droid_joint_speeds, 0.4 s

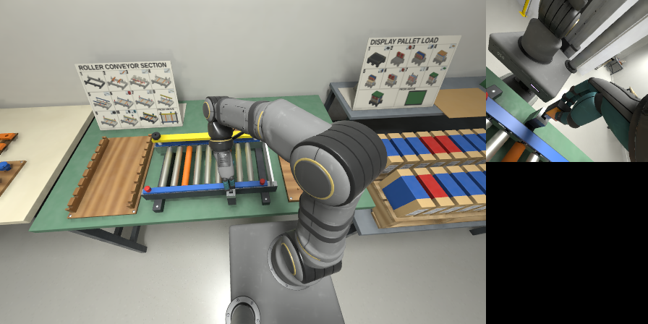R joints -12 9 21 107 16 96 -150, 271 176 985, 0 0 -100, -100 0 0, 13, tips 13 26 104, 21 50 105, 6 52 105. Torso joints 505. Base. Camera 11 154 1466, 57 -4 -82, -7 -100 0

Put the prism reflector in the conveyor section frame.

[-0.02, 0.01, 0.00, 0.05, -0.01, -0.09, 0.08, 1.00, 0.000, 0.000, 0.000, 0.000, 0.000, 0.000, 0.000, 0.000, 0.000, 0.000, 0.000, 0.000, 0.000]
